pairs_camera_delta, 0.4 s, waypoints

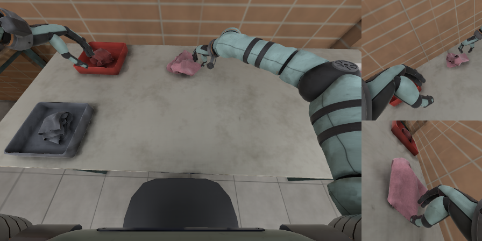R 91 -292 609, -1 22 98, -69 -71 15, 31, tips 13 17 105, 18 61 106, 3 61 106. L -273 -180 353, 34 36 87, 0 92 -39, 35, tips 12 -15 104, 18 -63 105, 3 -64 105. Base. Head 0 49. Camera 451, 0 -46 -89

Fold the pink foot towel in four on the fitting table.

R: position x=+2 y=-23 z=+28 rotation rx=-3.1 ry=+9.3 rz=-4.6 grip=+1 thumb thumb_x=+0 thumb_y=+0 thumb_z=+0 index index_x=+0 index_y=+0 index_z=+0 middle middle_x=+0 middle_y=+1 middle_z=+0 | L: position x=-1 y=+0 z=+0 grip=+1 thumb thumb_x=+0 thumb_y=+0 thumb_z=+0 middle middle_x=+0 middle_y=+0 middle_z=+0 | base forward=+0 left=+0 turn_left=+0.0
